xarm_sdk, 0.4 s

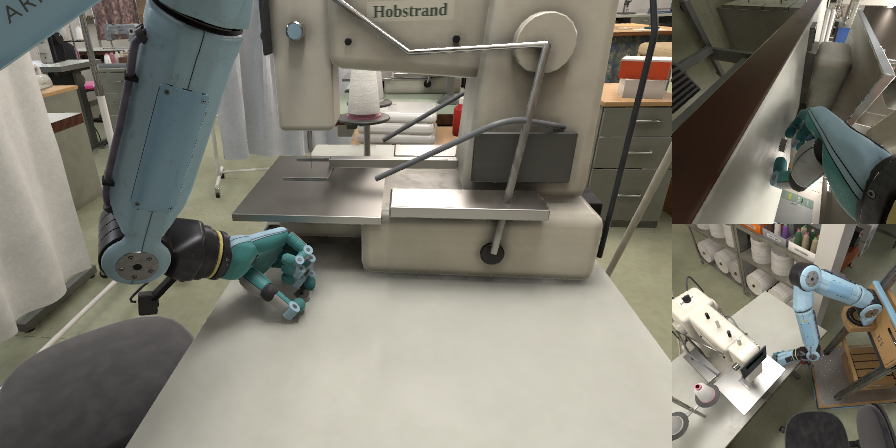R 724 89 3, 52 -63 -58, 77 64 0, 21, tips 16 22 106, 17 72 108, 6 44 74, -10 40 66, -21 39 60. Camera 436 -364 361, 54 73 -42, 80 -61 -3
arm.set_servo_cartesian([724.3, 88.9, 2.7, -179.8, 54.9, 130.0])
arm.set_gripper_position(182)
arm.move_thumb(16.3, 22.2, 106.2)
arm.move_index(16.7, 71.7, 107.7)
arm.move_middle(6.0, 43.7, 74.2)
arm.move_ring(-9.7, 40.4, 66.2)
arm.move_little(-21.5, 38.8, 59.8)

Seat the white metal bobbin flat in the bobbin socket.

arm.set_servo_cartesian([724.2, 88.8, 2.7, -179.8, 54.9, 130.0])
arm.set_gripper_position(103)
arm.move_thumb(17.1, 27.1, 106.2)
arm.move_index(18.1, 63.1, 107.8)
arm.move_middle(6.0, 43.7, 73.6)
arm.move_ring(-9.7, 40.7, 66.2)
arm.move_little(-20.5, 38.8, 59.8)
